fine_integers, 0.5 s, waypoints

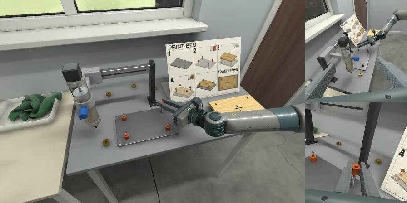R 611 -184 79, 83 49 -27, 51 -86 0, 19. L 402 311 391, 37 -82 -44, -91 -41 0, 110. Base. Head -14 44. Camera 133 -19 573, 70 -17 -70, -24 -97 0
61083,-18441,7945,-21933,-5973,-16713,1949,40225,31054,39098,19052,-12283,11855,11000,0,0,0,-2429,7666

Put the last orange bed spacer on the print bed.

61104,-18423,6540,-21914,-5983,-16752,27,40227,31062,39098,19054,-12282,11853,11000,5,-6,4,-2425,7665
